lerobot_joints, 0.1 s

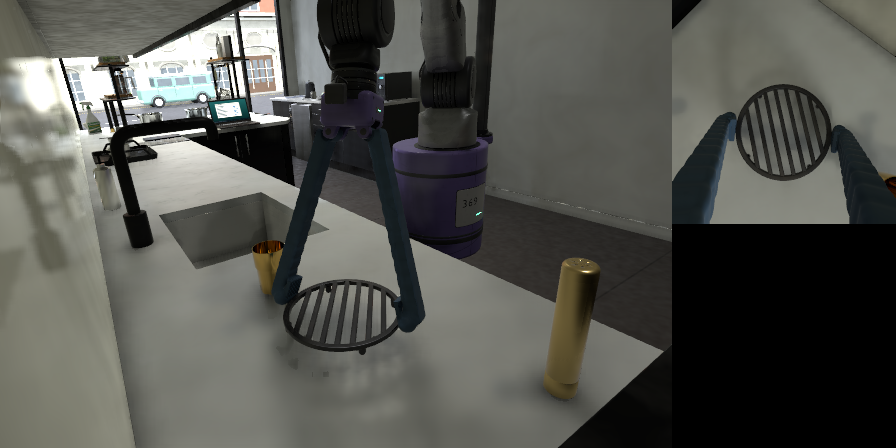R joints 58 37 104 0 25 0, 451 -666 50, 13 -21 -97, -85 -53 0, 178. Torso joints 205. Camera 887 -930 383, -80 48 -36, 54 84 -7
{"j1.pos": 57.7, "j2.pos": 36.7, "j3.pos": 103.9, "j4.pos": 0.0, "j5.pos": 24.8, "j6.pos": 0.2, "grip.pos": 94, "t1.pos": 205.0}

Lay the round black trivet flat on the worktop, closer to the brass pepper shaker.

{"j1.pos": 57.7, "j2.pos": 36.8, "j3.pos": 104.2, "j4.pos": -0.2, "j5.pos": 24.2, "j6.pos": 0.4, "grip.pos": 88, "t1.pos": 205.1}
